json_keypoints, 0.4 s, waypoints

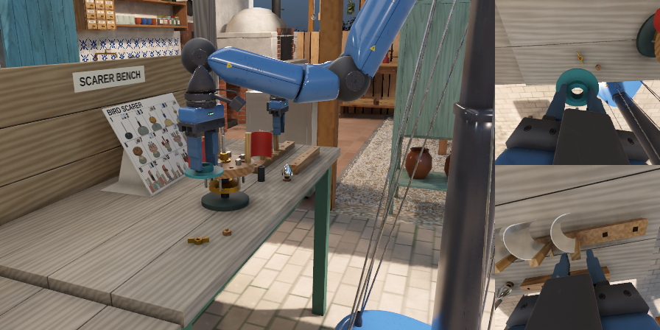R 482 -468 106, 0 0 -100, -20 -98 0, 34. L 530 370 205, 0 0 -100, -42 -91 0, 40. Base. Camera 241 1270 464, 20 -94 -27, -98 -20 -2
{"right": {"points": [482.2, -468.0, 225.9, 487.1, -441.8, 105.8, 476.2, -494.7, 106.0]}, "left": {"points": [529.7, 369.8, 325.2, 517.0, 342.5, 205.2, 542.4, 396.7, 205.2]}, "base": [0.0, 0.0, 0.000]}

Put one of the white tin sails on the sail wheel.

{"right": {"points": [482.5, -467.9, 213.2, 487.7, -441.8, 93.1, 476.8, -494.7, 93.3]}, "left": {"points": [529.7, 369.9, 325.2, 519.2, 347.3, 205.3, 540.2, 392.1, 205.2]}, "base": [-0.1, -0.1, 0.000]}
